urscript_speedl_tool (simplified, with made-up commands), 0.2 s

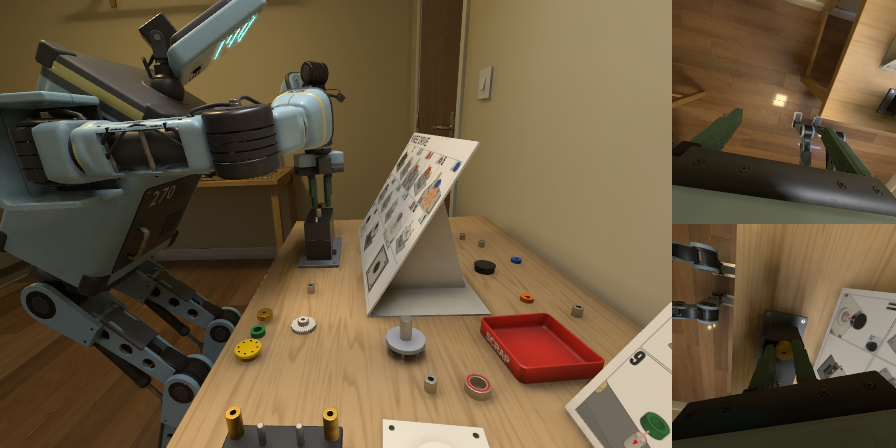R -45 185 757, 0 100 0, 93 0 38, 23. L -63 49 1125, 0 100 0, -5 0 -100, 110. Base. Camera 297, -1 30 95, 100 5 0

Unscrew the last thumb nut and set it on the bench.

right: speedl(in_tool([0.000, 0.000, 0.000, 0.00, 0.00, -0.57]), a=5)
right: rq_move(215)
left: speedl(in_tool([0.000, 0.000, 0.000, 0.00, 0.00, 0.00]), a=5)
left: rq_move(0)
set_base([0.000, 0.000, 0.00])
